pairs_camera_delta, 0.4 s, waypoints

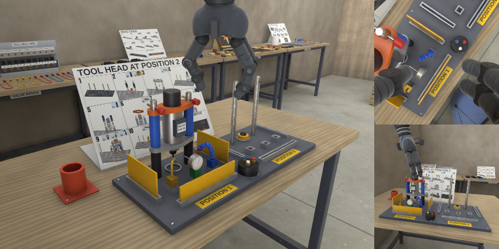R 74 -89 650, 7 82 57, 95 13 -29, 65, tips 0 -44 176, 15 43 178, -15 44 178. Base. Camera 1213, 0 -93 -36

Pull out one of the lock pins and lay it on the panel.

position x=-83 y=+8 z=-27 rotation rx=+8.9 ry=-16.8 rz=-18.1 grip=-1 thumb thumb_x=+0 thumb_y=+0 thumb_z=+0 index index_x=+0 index_y=+0 index_z=+0 middle middle_x=+0 middle_y=+0 middle_z=+0 | base forward=+0 left=+0 turn_left=+0.0
